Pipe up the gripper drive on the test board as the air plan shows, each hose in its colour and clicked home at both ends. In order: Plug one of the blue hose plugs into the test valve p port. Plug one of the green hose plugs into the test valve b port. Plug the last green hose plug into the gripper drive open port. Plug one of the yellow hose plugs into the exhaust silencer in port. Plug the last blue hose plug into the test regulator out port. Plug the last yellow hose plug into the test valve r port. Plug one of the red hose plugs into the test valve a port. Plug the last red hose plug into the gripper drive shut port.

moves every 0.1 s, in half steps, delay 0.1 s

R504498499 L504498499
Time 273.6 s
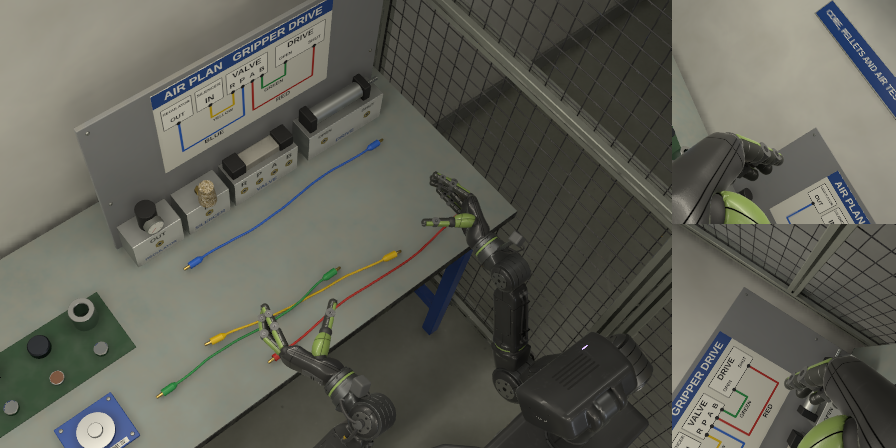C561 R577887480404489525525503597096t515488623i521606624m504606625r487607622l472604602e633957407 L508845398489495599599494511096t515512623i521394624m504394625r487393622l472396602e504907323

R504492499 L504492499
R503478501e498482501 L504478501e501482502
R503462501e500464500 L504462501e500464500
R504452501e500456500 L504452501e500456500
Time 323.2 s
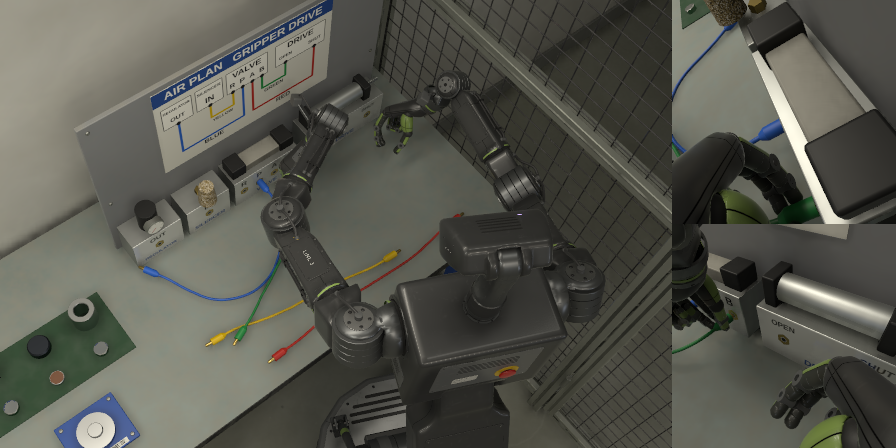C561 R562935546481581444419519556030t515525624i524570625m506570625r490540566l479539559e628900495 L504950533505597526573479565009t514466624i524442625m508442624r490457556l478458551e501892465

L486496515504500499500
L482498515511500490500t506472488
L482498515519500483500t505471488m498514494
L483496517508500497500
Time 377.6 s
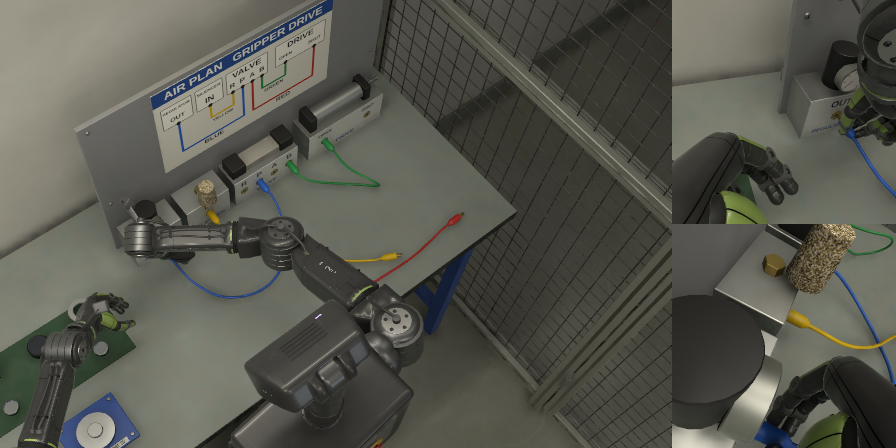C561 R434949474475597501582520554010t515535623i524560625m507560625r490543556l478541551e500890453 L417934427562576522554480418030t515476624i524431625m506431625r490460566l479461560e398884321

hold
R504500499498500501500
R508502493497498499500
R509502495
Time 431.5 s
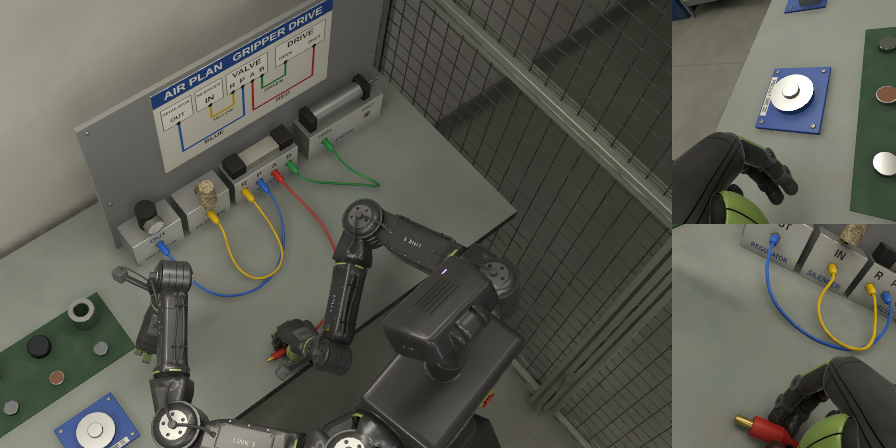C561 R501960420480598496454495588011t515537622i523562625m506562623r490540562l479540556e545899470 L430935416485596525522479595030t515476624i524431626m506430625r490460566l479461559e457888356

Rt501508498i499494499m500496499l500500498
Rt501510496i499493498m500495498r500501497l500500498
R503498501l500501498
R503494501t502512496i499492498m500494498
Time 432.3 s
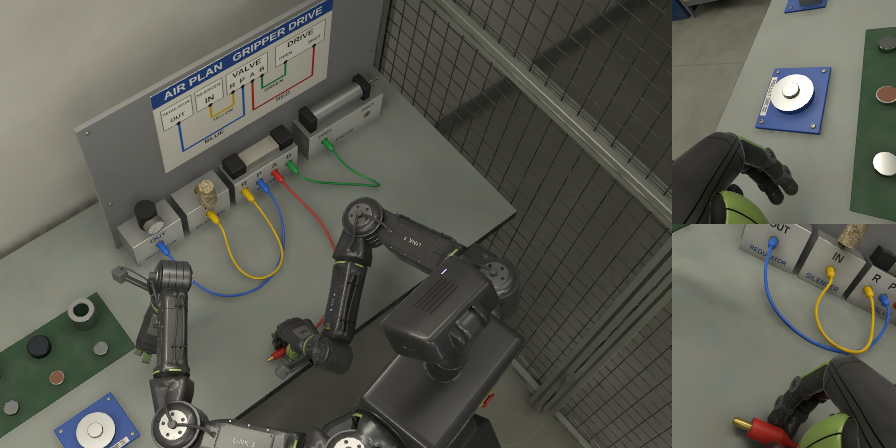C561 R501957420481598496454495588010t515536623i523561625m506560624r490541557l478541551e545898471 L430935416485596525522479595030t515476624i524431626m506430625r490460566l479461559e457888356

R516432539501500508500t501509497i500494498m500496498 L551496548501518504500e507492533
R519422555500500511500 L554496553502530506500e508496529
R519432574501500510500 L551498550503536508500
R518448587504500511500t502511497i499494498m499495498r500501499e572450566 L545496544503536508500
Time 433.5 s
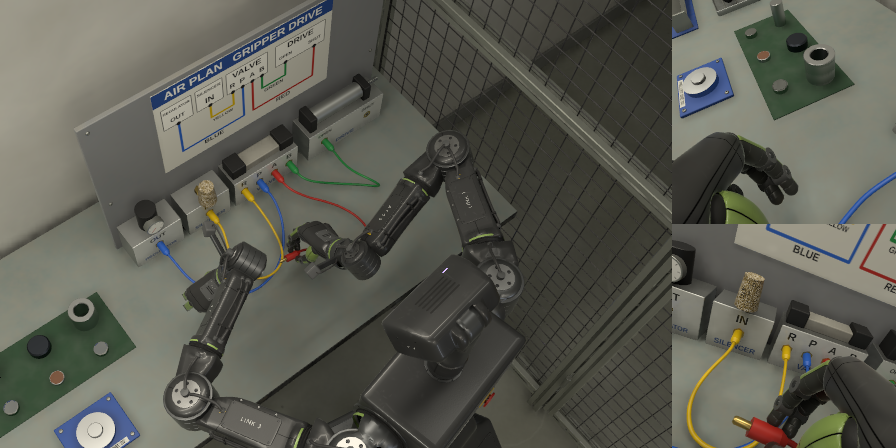C561 R507934473463593505456478587010t516535624i524560625m506560625r490543556l478542551e589876501 L458935445496592539579479557030t515476624i524431626m506430625r490460566l479461559e461887368

R524496600501516502500t501510497e567494504 L539498539508536504500
R532498597499524503500e555496500 L539498539508536504500
R539498592496530501500i499494498m500496498e553496501 L539496539510536503500
R544498590494532502500e548496498 L537494538509534501500
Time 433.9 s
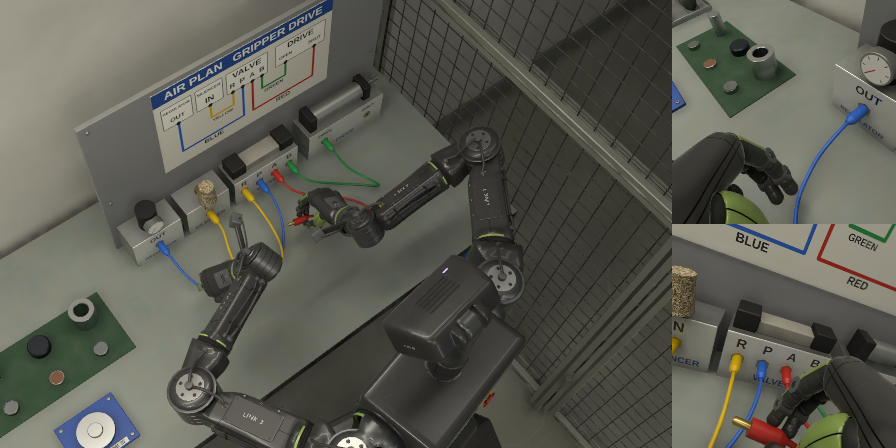C561 R512934495463592510467477591010t516535624i524560625m506559625r490543556l478542551e604874502 L467935455505590544592479532030t515476624i524431626m506430625r490460566l479461559e462887371

R553498585492532503500 L537498538509534501500
R562500580492534503500 L537498540509536501500
R566500574492536501500 L539498539509536501500e506500513
R570500567490534501500 L537496540508536499500e507498514
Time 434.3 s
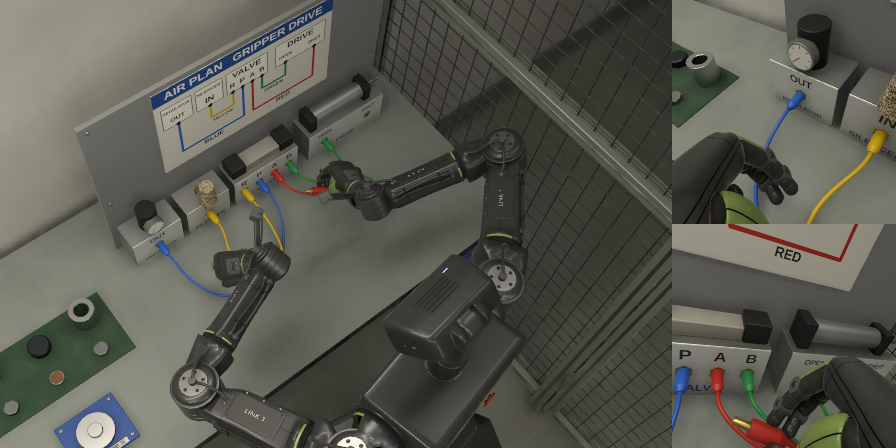C561 R524934515464592514490482598010t516535624i524560625m506559624r490543556l478542551e616874501 L475934465516587546598479505030t515476624i524431626m506430625r490460566l479461559e463888373

R572498560488534502500 L535496539508536499500e506500513
R573500551488534502500 L537498538508536499500
R570500543488534502500 L537496540508534499500
R569502540487534500500 L537496540508534497500
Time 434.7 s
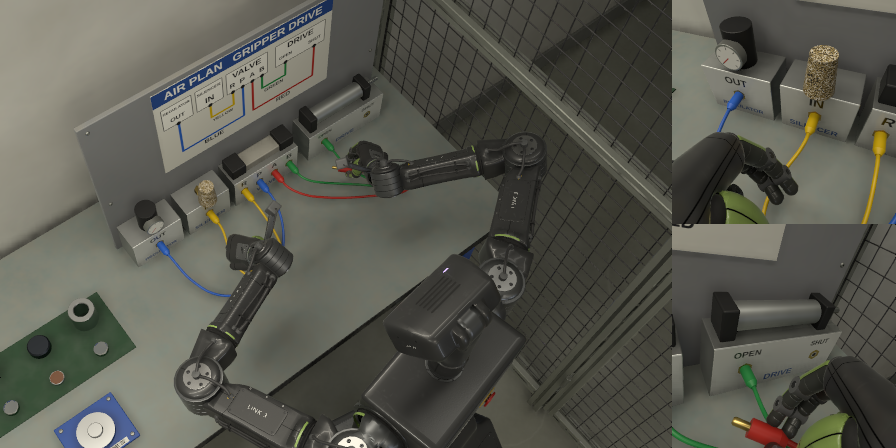C561 R540934529466593514516491598010t516535624i524560625m506559624r490543556l478542551e627874498 L484934474529585544595479477030t515476624i524431626m506430625r490460566l479461559e465888376

R566502536487534500500 L537496540509536497500
R562504533486534503500 L536498543509536497500
R557504535486534503500 L535498541508534497500e518502528
R553504537486532503500 L537496540507534495500e519496529
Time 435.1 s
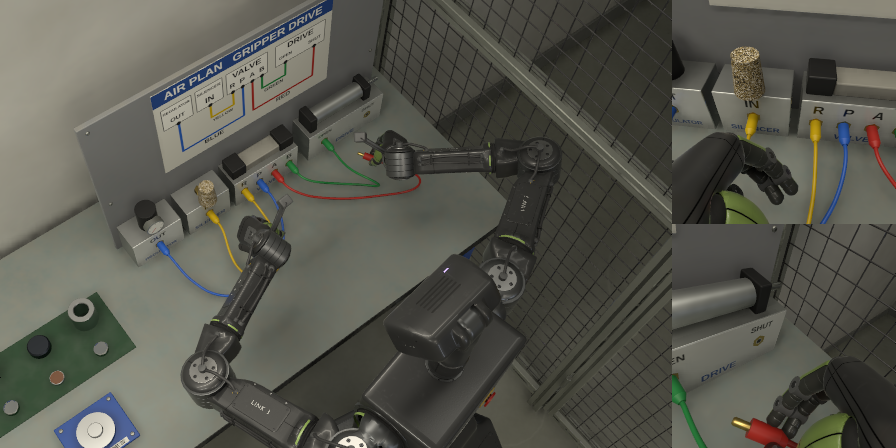C561 R554936538468594513541502591010t516535624i524560625m506559624r490543556l478542551e633874496 L493934484543581539585479451030t515476624i524431626m506430625r490460566l479461559e468890380

R548504540487532505500 L538496542507536495500
R545508544489534504500e495496504 L538498542507536495500
R538512548489534504500e484496510 L542496549507534495500
R529518553489532504500e472498512 L547498551507532495500
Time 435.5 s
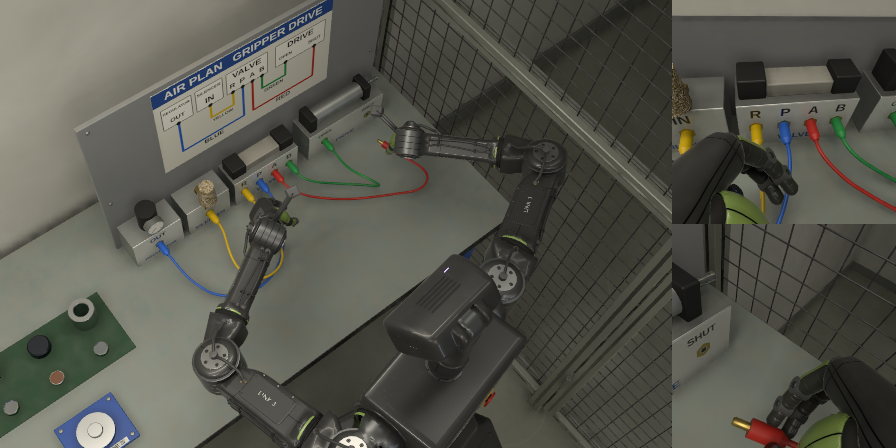C561 R565938547468594511562512577010t516535624i524560625m506559624r490543556l478542551e635874495 L502934493555578529568479429030t515476624i524431626m506430625r490460566l479461559e473890387

R511536556488530502500 L546500547505524496500
R491548554490528501500t502512496i498493498 L539496539501512497500
R477544544494518502500t502513495m500495498 L522496522500504500500
R474530535498508501500t502515495i498492498m500494498
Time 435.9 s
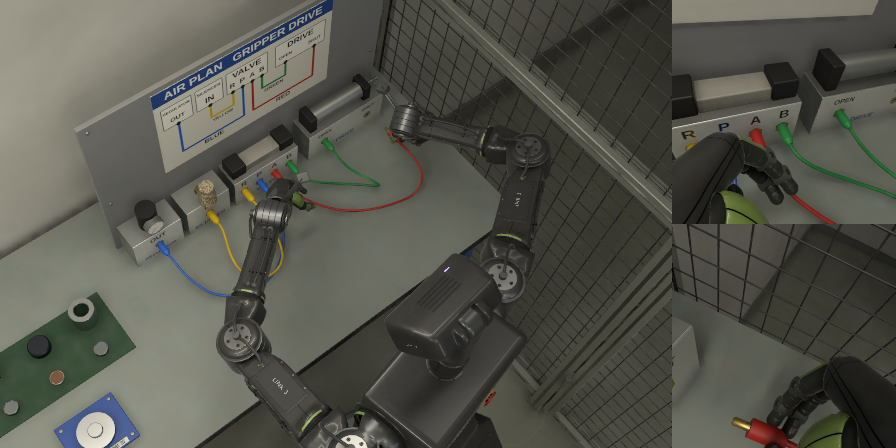C561 R568946560468594509578521559010t516535624i524560625m506559624r490543556l478542551e625875499 L512934504562575521553479418030t515476624i524431626m506430625r490460566l479461559e484891397

R483512517i499491497 L500496494
Rt502515495i499490497
Rt501512496i499491497m500495498
Rt501510497i499493498m500496498
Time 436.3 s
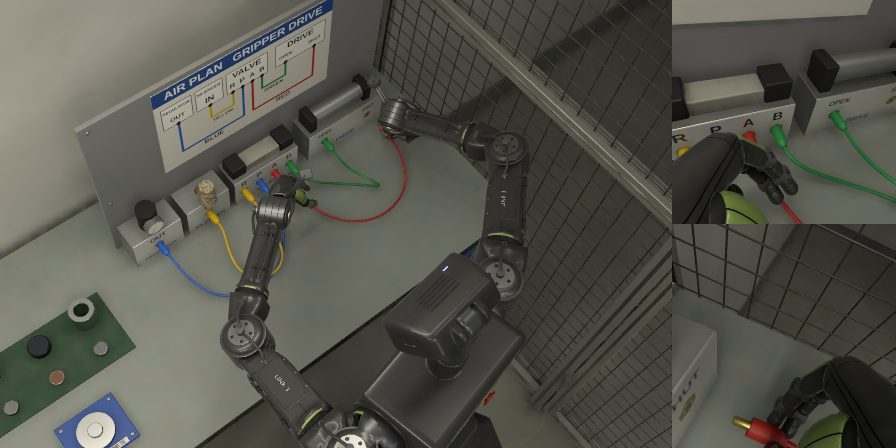C561 R564950565468594509580522556009t516536624i524560625m506559625r490543556l478542551e617877501 L512934505562576521553479418030t515476624i524431626m506430625r490460566l479461559e484891398

Rt500510497m499495498
hold
R497498497 L498498494
R496498495 L497498492
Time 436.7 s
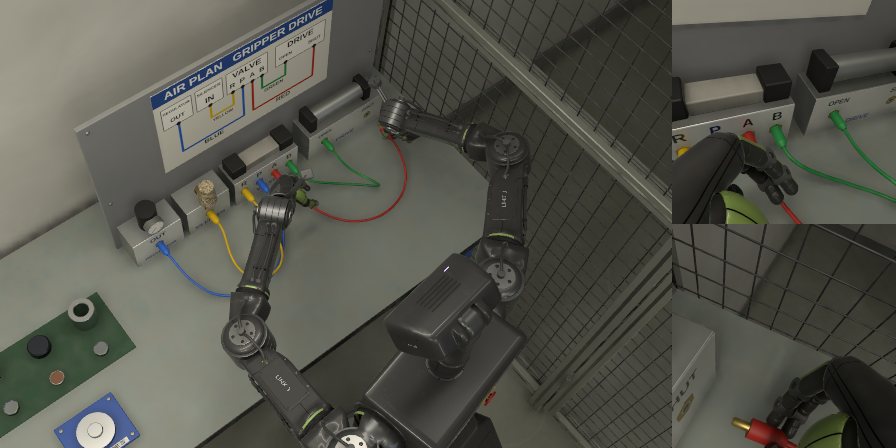C561 R564951565468594509580521556009t515535624i524560625m506559625r490543556l478542551e617877501 L512934505562576521553479418030t515476624i524431626m506430625r490460566l479461559e485891398

R498496494
hold
hold
hold
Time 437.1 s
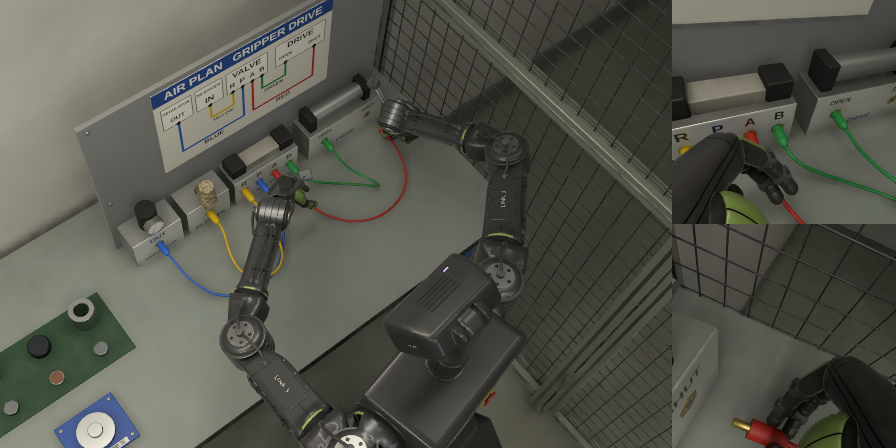C561 R564951565468594509580521556009t515535624i524560625m506559625r490543556l478542551e617877501 L512934505562576521553479418030t515476624i524431626m506430625r490460566l479461559e484891398

R491492510497502497500
R478488521492504494500
R471486525491504493500
R474486524493504492500
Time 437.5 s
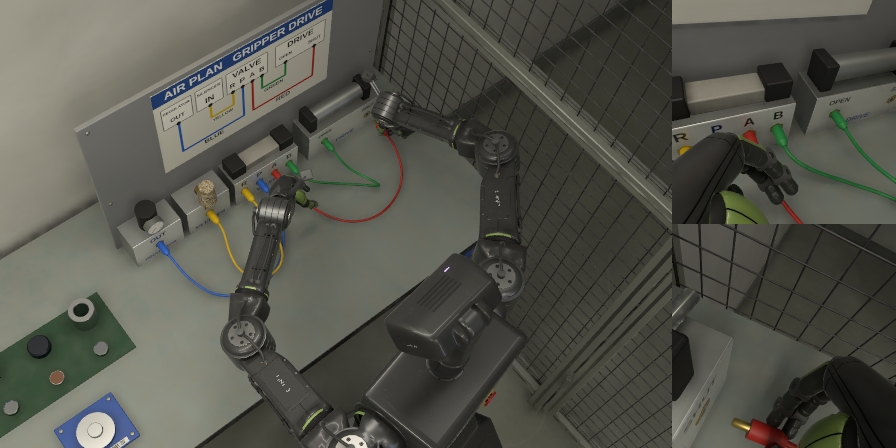C561 R561950568471595506581522554009t515535624i524560625m506559625r490543556l478542551e612878501 L512934505562576521553479418030t515476624i524431626m506430625r490460566l479461559e484891398

R484488514496502495500
R493492505
R498496501
R498496501
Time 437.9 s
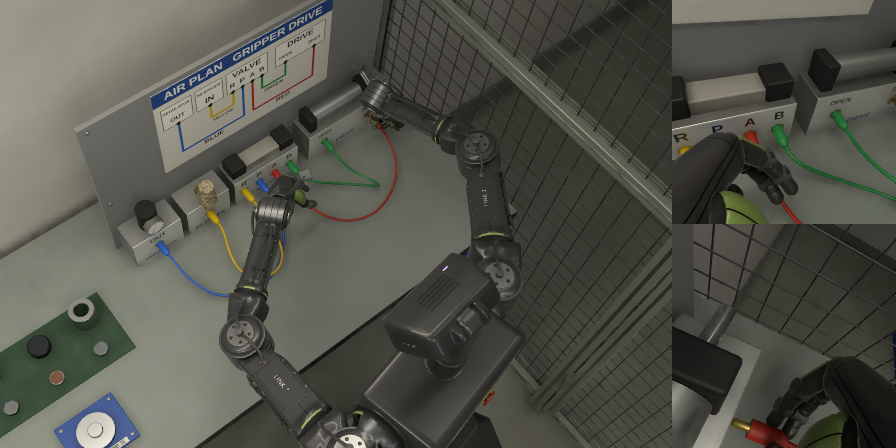C561 R557948571474596503583521552009t515535624i524560625m506559625r490543556l478542551e602878502 L512934505562576521553479418030t515476624i524431626m506430625r490460566l479461559e484891398

R496496501
R494496502
R494496502
R496496501
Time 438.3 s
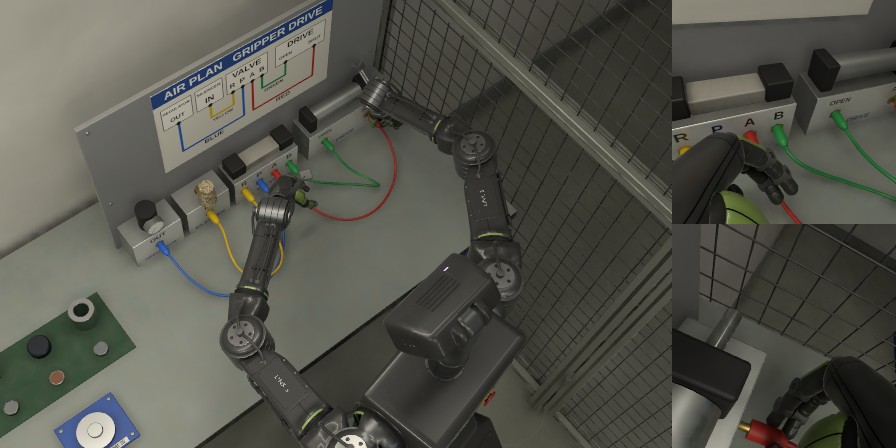C561 R556948572474596503583521552009t515535624i524560625m506559625r490543556l478542551e600879502 L512934505562576521553479418030t515476624i524431626m506430625r490460566l479461559e484891398

R498496501
Rt501512496
Rt502514496i499493498m500494498
Rt502515495i499492497m500493497
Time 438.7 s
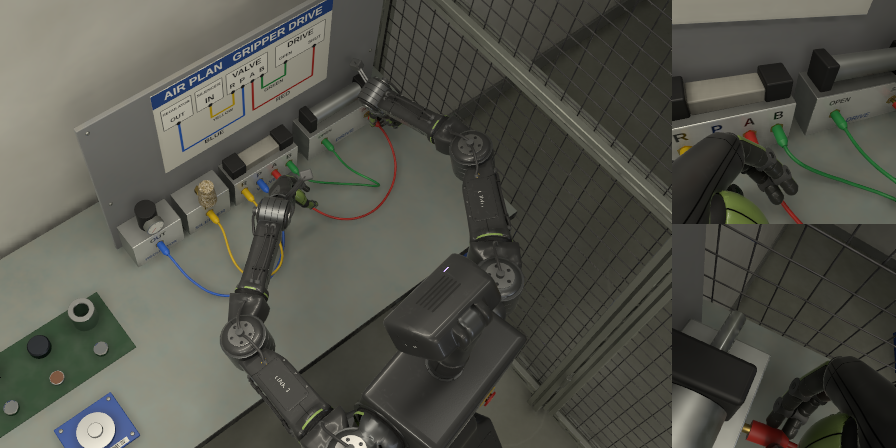C561 R556948573474596503583521552009t514535624i524559625m506559625r490543556l478542551e598879502 L512934505562576521553479418030t515476624i524431626m506430625r490460566l479461559e484891398

Rt503519493i498490496m500491496
R499498498t504528487i497485494m500486493
R499500498t504529487i497485494
Rm499486493
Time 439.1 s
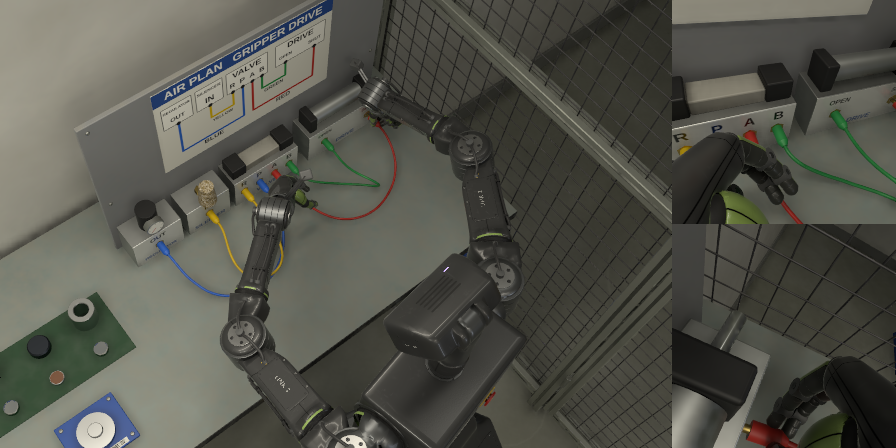C561 R556949573474597503583521552008t514536624i523559625m506559625r490543556l478542551e598879502 L512934505562576521553479418030t515476624i524431626m506430625r490460566l479461559e484891398

Ri498485494
R494496500
R491496503
R487496506
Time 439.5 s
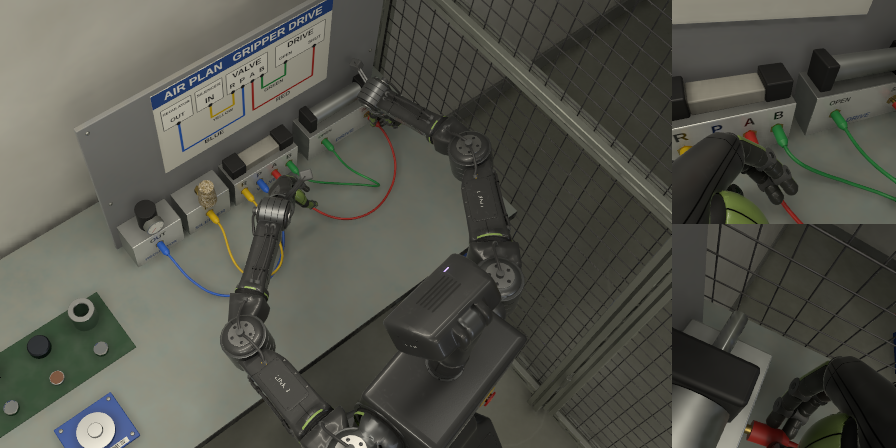C561 R556949573474597503583521552007t513537624i524559625m505559625r490543556l478542551e598879502 L512934505562576521553479418030t515476624i524431626m506430625r490460566l479461559e484891398

R484496508
R486496507
R483494506502500499500
R479496507511500490500
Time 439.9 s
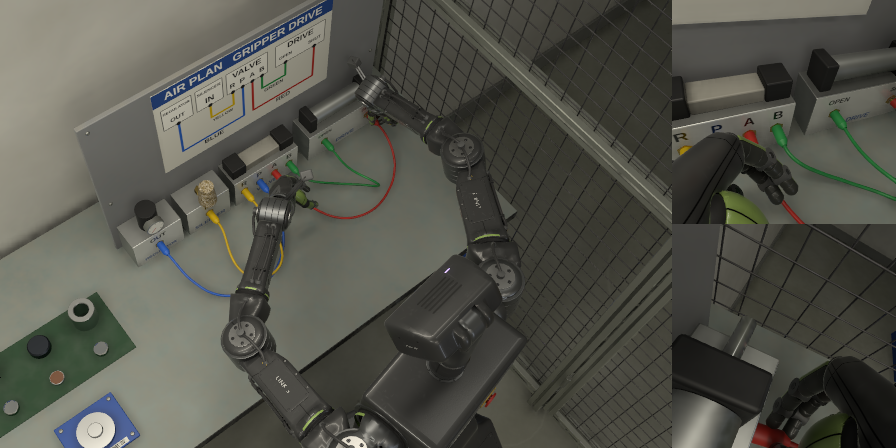C561 R555949575475597503583520551007t512537624i524558625m505559625r490543556l478542551e594880501 L512934505562576521553479418030t515476624i524431626m506430625r490460566l479461559e484891398

R475494507517498483500
R479494507506498498500
R483496512491498518500
R485498512492498520500t508522491i498489496m501487494
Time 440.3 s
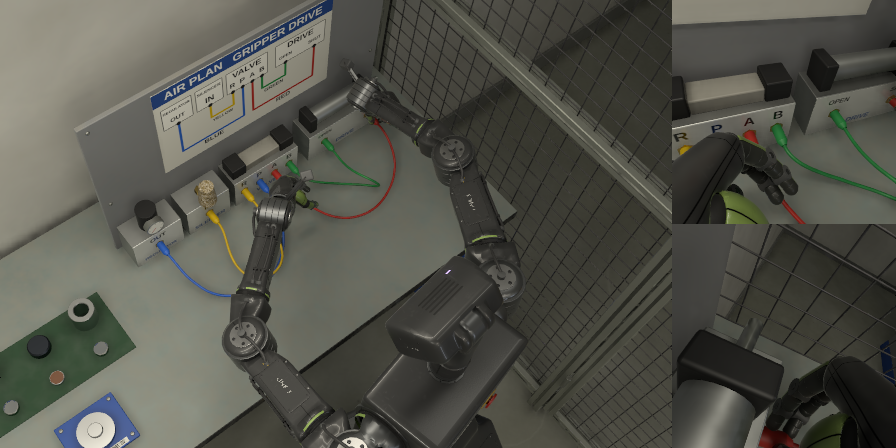C561 R554948575480598506585514551006t509537623i524557624m505560625r490543556l478542551e589881500 L512934504562576521553479418030t515476624i524431626m506430625r490460566l479461559e485891398

R483498506497496510500t508517494i498493498m501489496r500500501l500500501
R481500507
R480500505r500499502l501499502
R490502497t508515495
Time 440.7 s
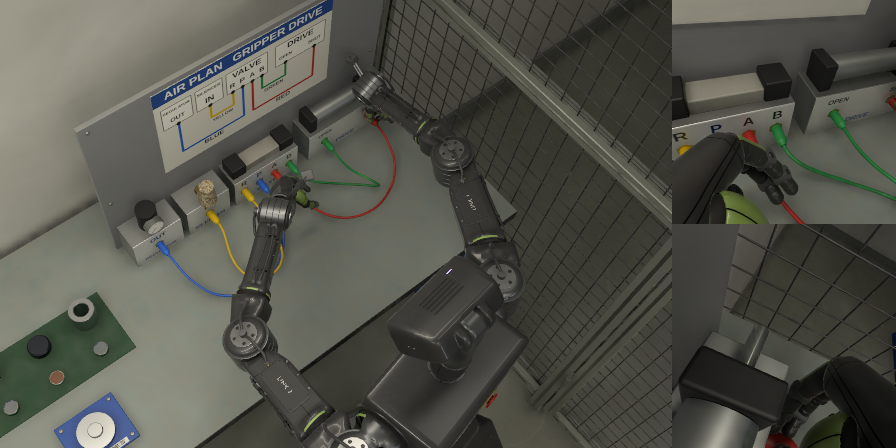C561 R553948577475597503583520552002t509540622i522554624m506560625r490543557l478542552e588882500 L512934505562576521553479418030t515476624i524431626m506430625r490460566l479461559e485891398

R500506487t506505499i500498500m500493498r500499502e518492504
R502506487t505500501i501501501m500496499r500500502l500500502
Ri501501500r500500503 L501496496
Rl500499503
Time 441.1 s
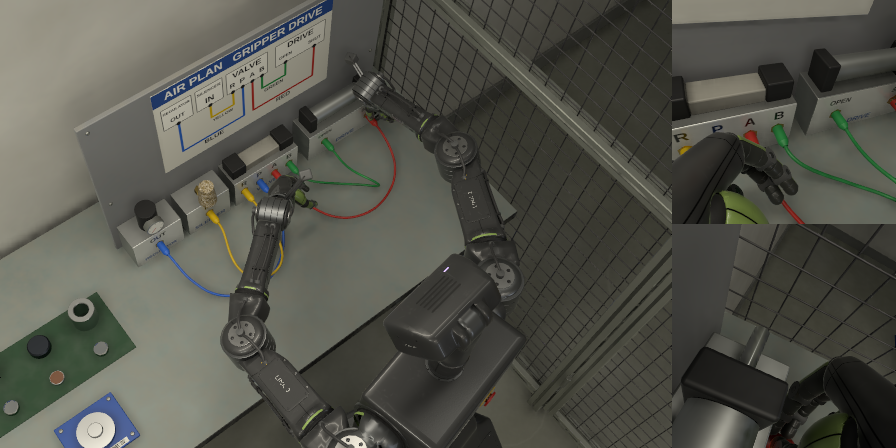C561 R553948577474597504583520552001t512541622i523554625m506559626r490542559l478541554e591880501 L512934505562576521553479418030t515476624i524431626m506430625r490460566l479461559e484891398

hold
R497506492r500499501
R499502496t502498500i500502500m500498498r500499502l501500501
R499498498t502492501i500506501m500502499r500500502l501500502
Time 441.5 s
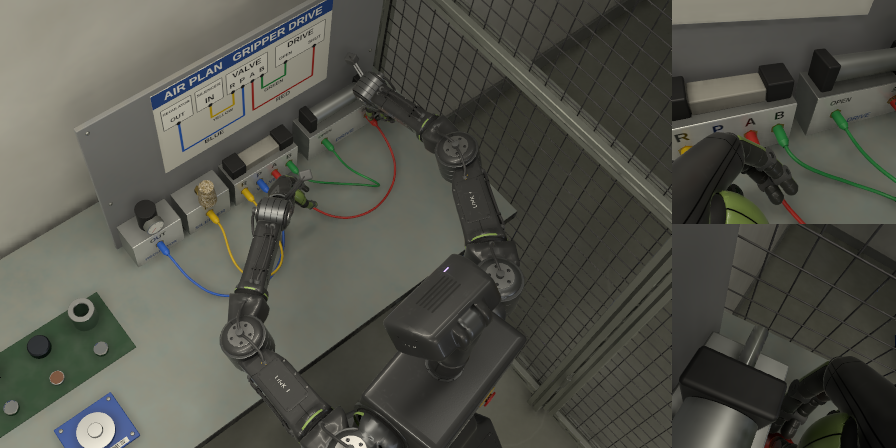C561 R553947576474597503583520552002t513541623i523555624m506559625r490541561l478540556e591879501 L512934505562576521553479418030t515476624i524431626m506430625r490460566l479461559e484891398

Rt502489502i500508501m500505500r500500502l500500502
R502500493t502489502i500507501m500506501r500500502
R515504476m500505501r500500502l500500502
R528506459t500497500m500502500r500500502
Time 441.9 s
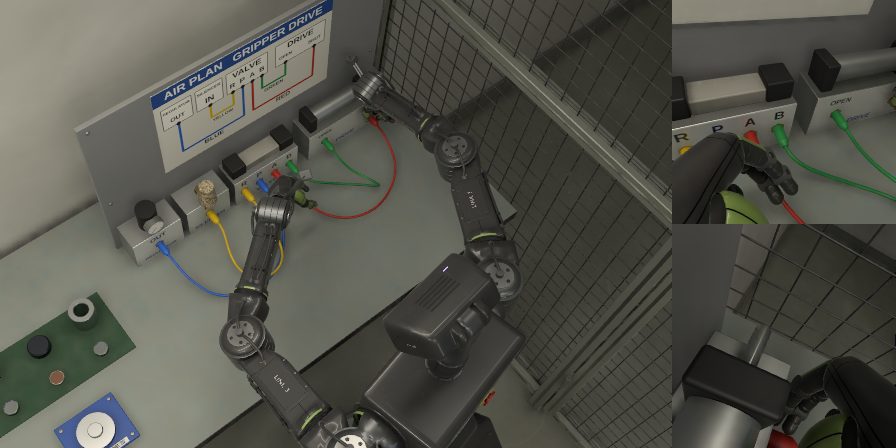C561 R553948576474597503583521552019t515530624i523563625m506564625r490541564l478539558e591880501 L512934505562576521553479418030t515476624i524431626m506430625r490460566l479461559e484891398

R524502466
Rt500501500m500499500r500499501
R501498496
Rt500506500i500495500m500495500
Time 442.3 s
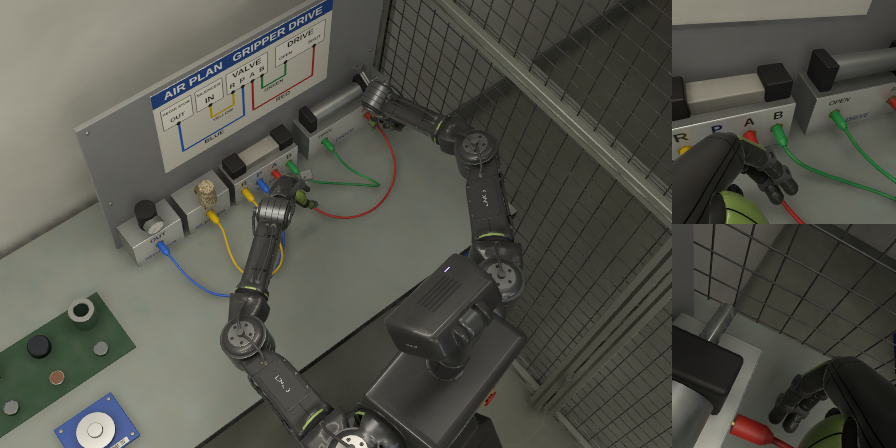C561 R557949571474596503583521552021t515529624i523564625m506565625r490541566l478539559e601878502 L512934505562576521553479418030t515476624i524431626m506430625r490460566l479461559e484891398

Rm500495500
Rt500505500i500495500m500495500
Rt500505500i500495500m500495500
Rt500504500i500495500m500495500
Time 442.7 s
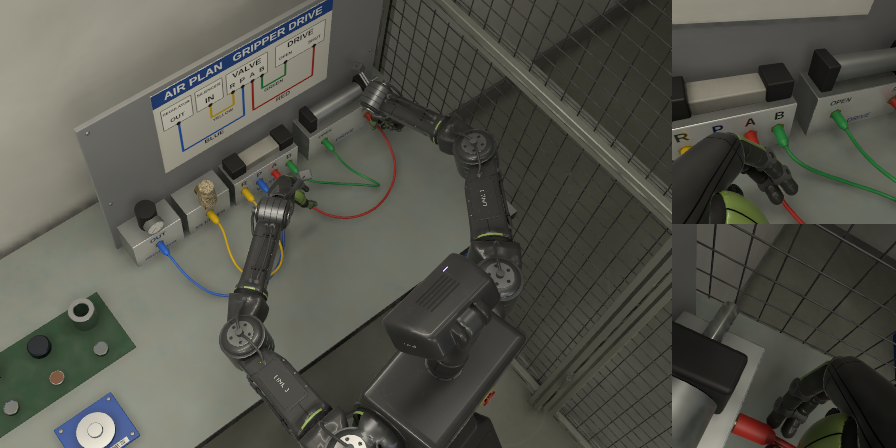C561 R557949571474597503583521552010t515535624i523559626m506560625r490540566l479539559e601878502 L512934505562576521553479418030t515476624i524431626m506430625r490460566l479461559e484891398

Rt500505500i500494500m500495500
Rt500500499i500499500m500495500
R499496496i500500499m500494500
Rt500500499m500494499
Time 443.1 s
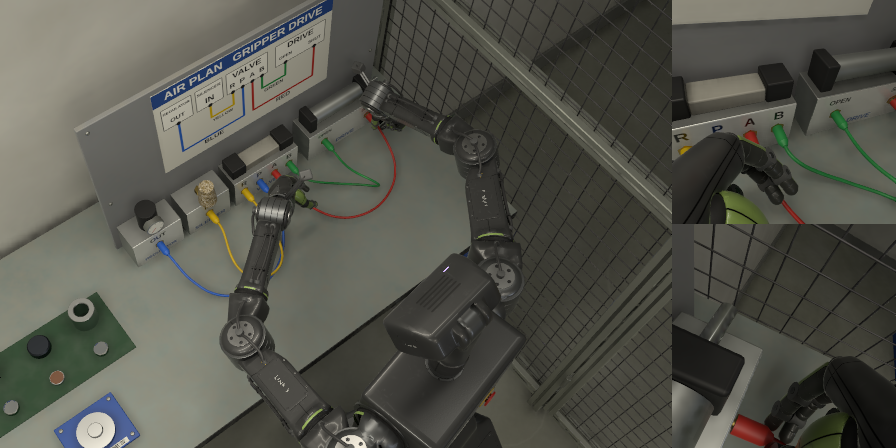C561 R557949571474597503583521552006t515535625i524558627m507554626r490540566l479539559e601878502 L512934505562576521553479418030t515476624i524431626m506430625r490460566l479461559e484891398

Rm500493499
Rt500504499i499497499m500498498
Rt501508498i499494499m499496498r500500498l500500498
Rt501509498r500500497
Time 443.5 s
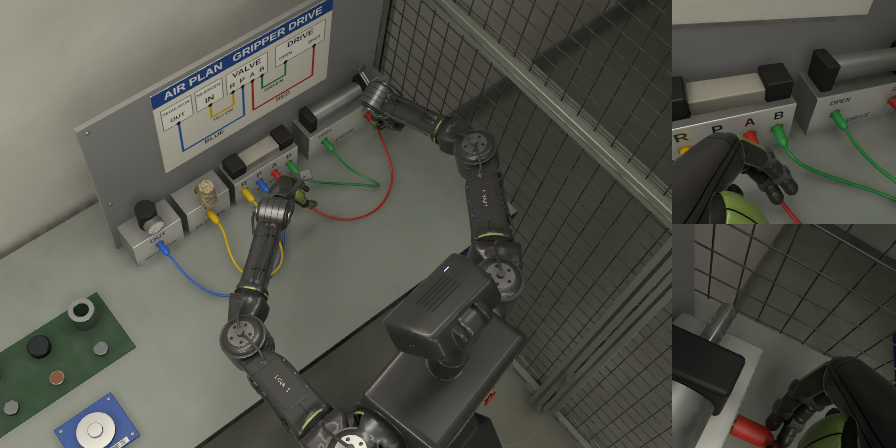C561 R557949571474597503583521552005t515534624i524557625m507552626r490540566l479539559e601878502 L512934505562576521553479418030t515476624i524431626m506430625r490460566l479461559e484891398

Rt501509497m499495497l501500497
R497496499t501510497i499495498r500500497
Rt501512497i499494498m499494497r500500497l501501498
R496496499t502513496i499493497m499493497l501500498
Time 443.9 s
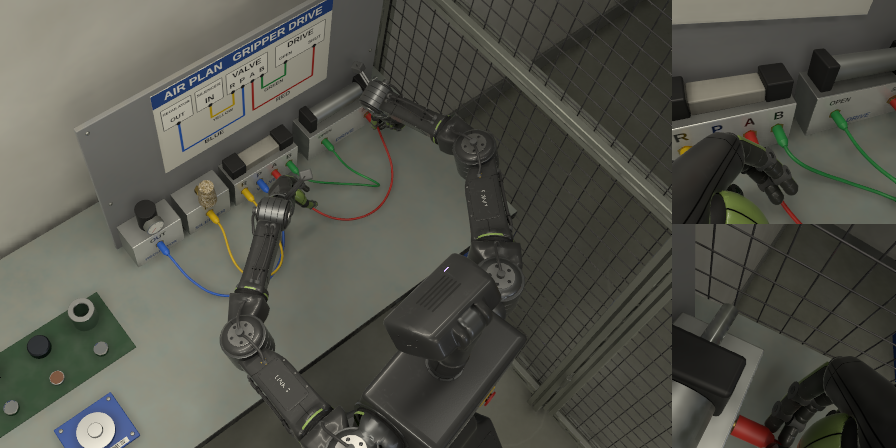C561 R557949572474597503583521552003t514535624i524556626m506552625r490540562l479540556e600878502 L512934505562576521553479418030t515476624i524431626m506430625r490460566l479461559e484891398

R492496503t502514496r500500497l500500498
R491496503t502515495i498492497m500492496l500500498
R487496505501500502500t503516494i498491497r500501497l500500498
R486494507t503517494m500491495l500501498
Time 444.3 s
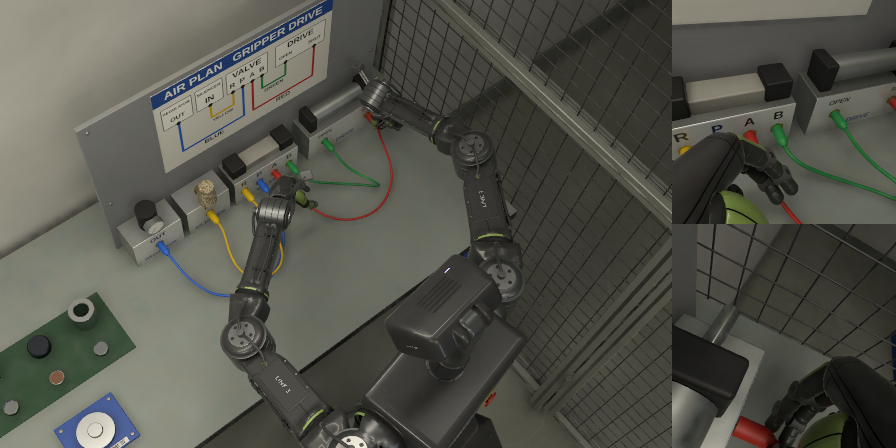C561 R557949572475597502583520552003t514536624i523556625m506551626r490540559l479540554e599879502 L512934505562576521553479418030t515476624i524431626m506430625r490460566l479461559e484891398

R482494510501500504500t503518493l500501498
R481494513499498504500t503518494r500501498
R481494513500498506500l500501499
R482494508498500507500r499501499l500501499
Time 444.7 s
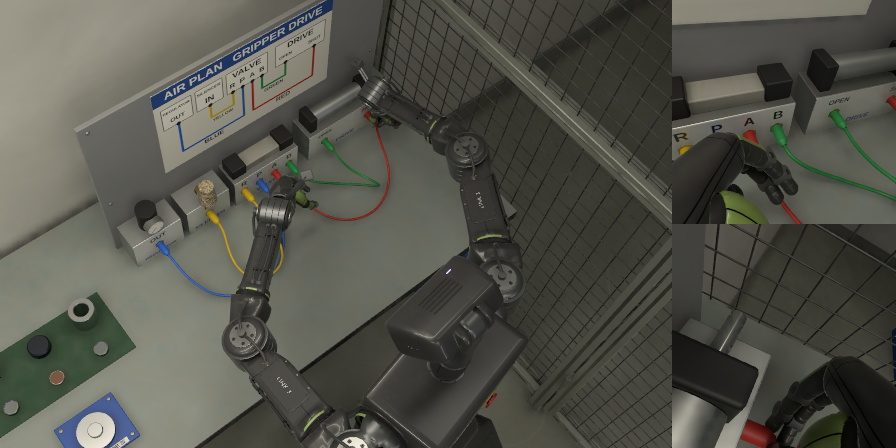C561 R556949573474596501583522551002t514536624i523556626m507551625r490541557l478541552e596880501 L512934504562576521553479418030t515476624i524431626m506430625r490460566l479461559e484891398

R482492508495500515500
R481492511491498518500
R478492510502498506500i499489496m498490495r500502499
R474490509514498491500
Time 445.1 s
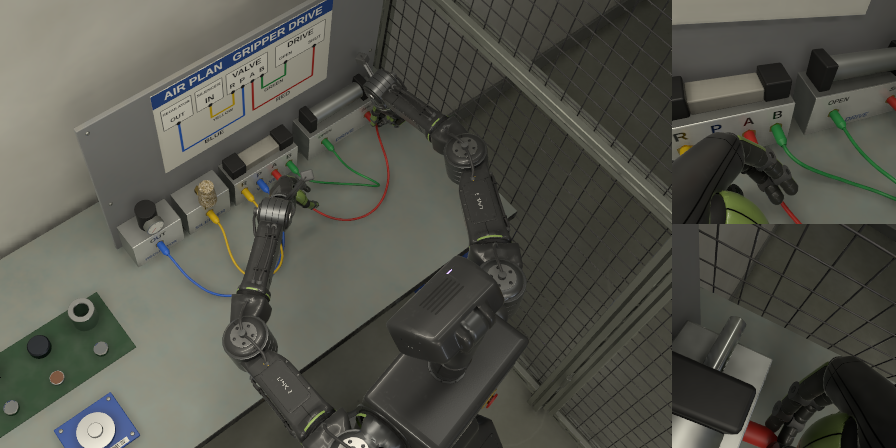C561 R556949573467594495581530549002t514536624i523556626m507551625r490542556l478542551e595880501 L513934504562576521553479418030t515476624i524431626m506430625r490460566l479461559e485891398

R474492509516498490500
R477496506509498497500m500491496
R487496500t504511496i498495497m501497497r500499502l500499501
R496498495t503499499i499503499m502508499r500497506l501499503
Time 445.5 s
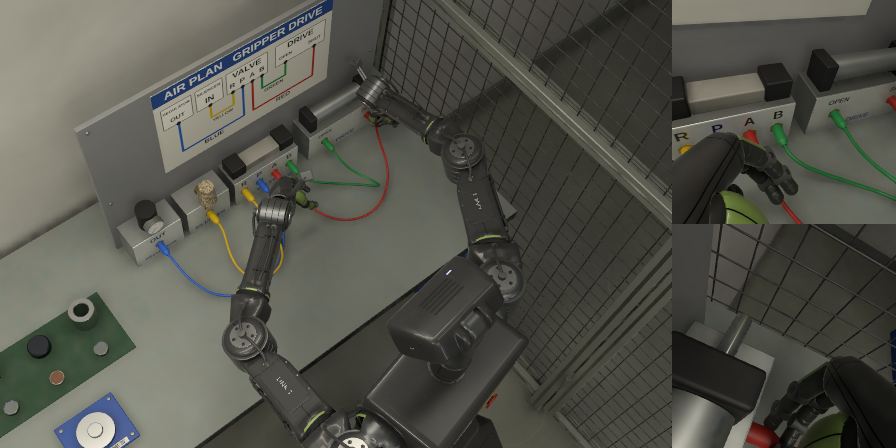C561 R556949574475597502583521552002t512537624i525557626m504551625r490543556l478542551e593880501 L512934504562576521553480418030t515476624i524431626m506430625r490460566l479461559e484891398

R499498492503500501500t503491500i500509500m502515500r500497509l501497506
R502496493t502488501i500509500m501515501l501498507
R504496492t502488501i499508499m501513500
Rt500495500i499504499m500505500r500500502
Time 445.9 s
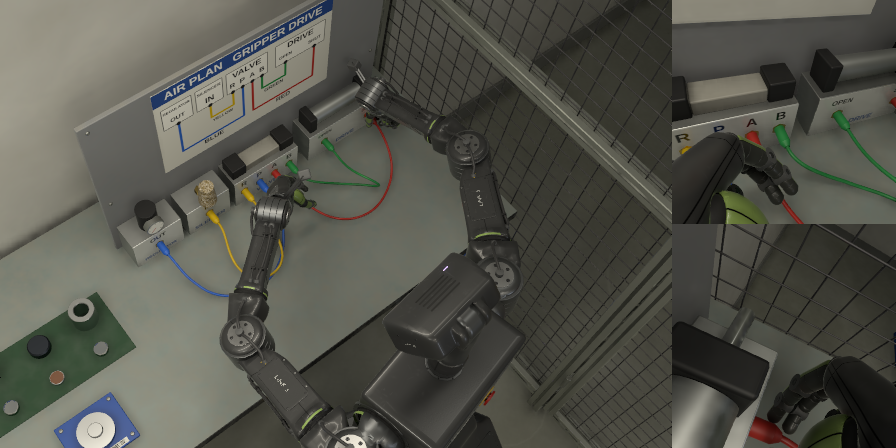C561 R555949573474597503583521552022t515529624i525566626m506566626r490540564l479539557e597879502 L511934505562576521553479418030t515476624i524431626m506430625r490460566l479461559e484891398

Rt500499500i499501500m500501500l500500501
Rm500498500r500500501l500500501
hold
Ri500499500
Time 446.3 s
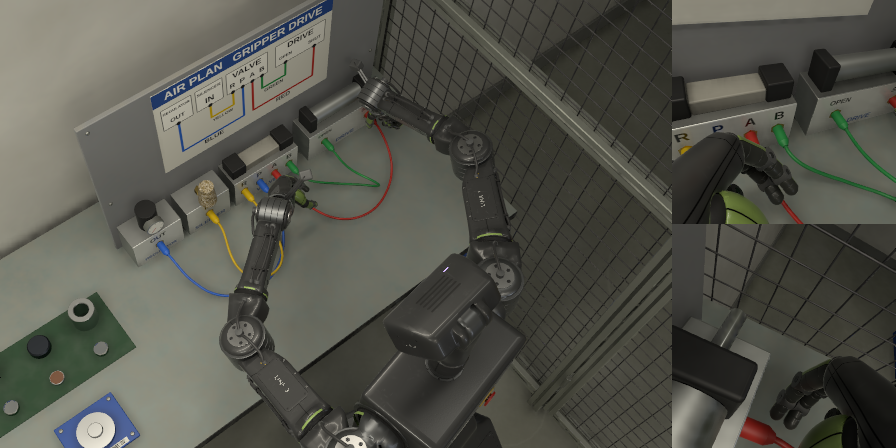C561 R556949573474597503583521552027t515526624i524568625m506568625r490540566l479539559e598879502 L512934505562576521553479418030t515476624i524431626m506430625r490460566l479461559e484891398

R504484494t500498500i500501500m500501500 L505492490
R514462491e516478503 L516482478
R526438483 L523472469
R538422468i500501500 L524470466
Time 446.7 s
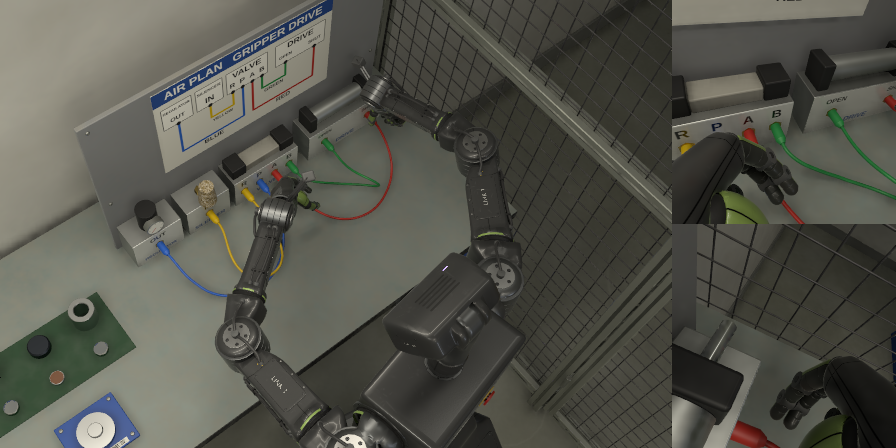C561 R558944572474597503583520552029t515524624i524569625m507569625r490540566l479539560e601877502 L514932502562576521553479418030t515476624i524431626m506430625r490460566l479461559e482891396

R549420453t500493500i500508500m500508500 L521476474
R554430441t500493500 L510488486
R555438432498500501500
R555444428
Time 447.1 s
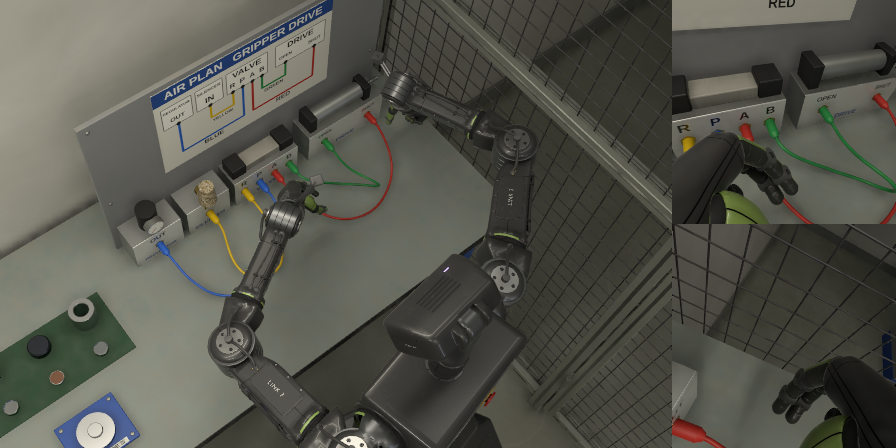C561 R569928562474596504583520552042t515519624i524576625m507576625r490540566l479539560e619870500 L517928498562576521553479418030t515476624i524431626m506430625r490460566l479461559e479889394

R551450434
R542460445
R525474464
R511488483
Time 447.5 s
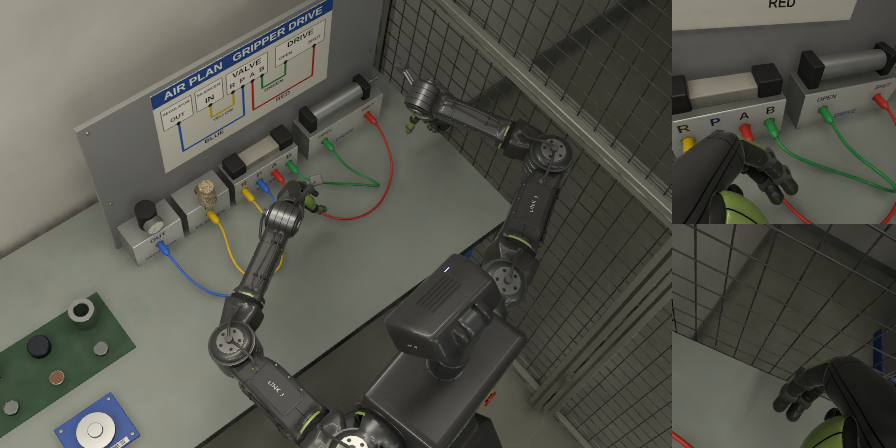C561 R579918549474596504583521552045t515517624i524577625m507577625r490540566l479539560e635870495 L517928498562576521553479418030t515476624i524431626m506430625r490460566l479461559e479889394

hold
R499498498
hold
hold
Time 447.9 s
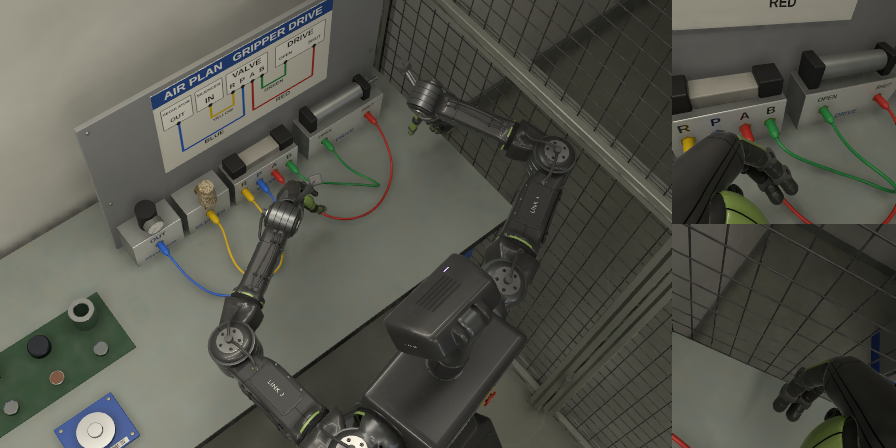C561 R579918548474596503583521552045t515517624i524577625m507577625r490540566l479539560e637870494 L517928498562576521553479418030t515476624i524431626m506430625r490460566l479461559e479889394

hold
R502496495 L502496495
R501496496
hold
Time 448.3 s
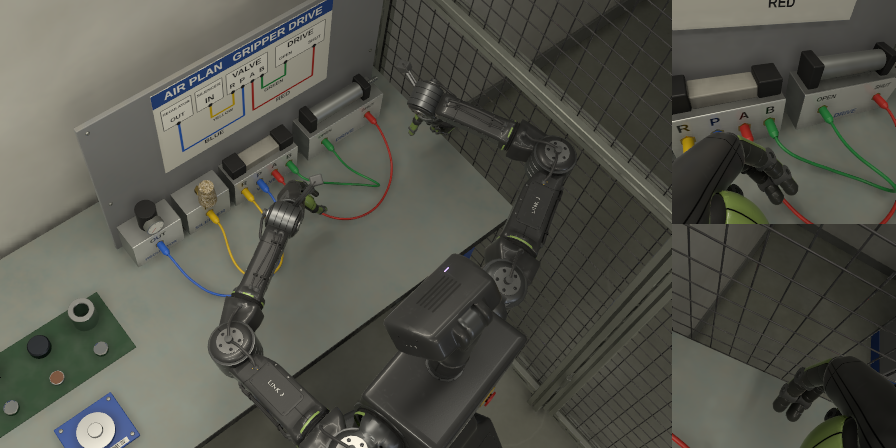C561 R580918548474596503583521552045t515517624i524577625m507577625r490540566l479539560e637870494 L517928498562576521553479418030t515476624i524431626m506430625r490460566l479461559e479889394

hold
hold
hold
hold
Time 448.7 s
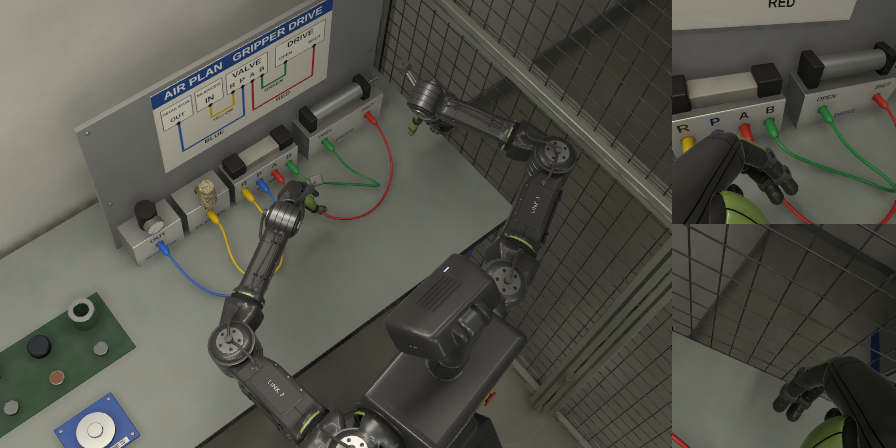C561 R580918548474596503583521552045t515517624i524577625m507577625r490540566l479539560e637870494 L517928498562576521553479418030t515476624i524431626m506430625r490460566l479461559e479889394

hold
hold
hold
hold
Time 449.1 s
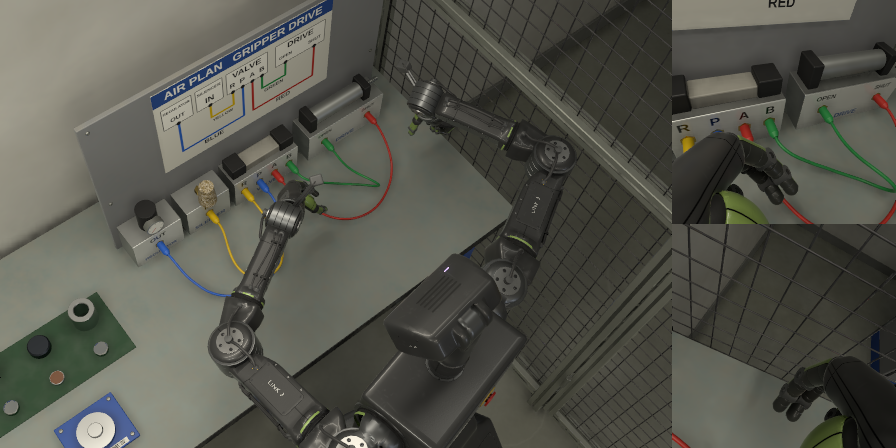C561 R580918548474596503583521552045t515517624i524577625m507577625r490540566l479539560e637870494 L517928498562576521553479418030t515476624i524431626m506430625r490460566l479461559e479889394

done
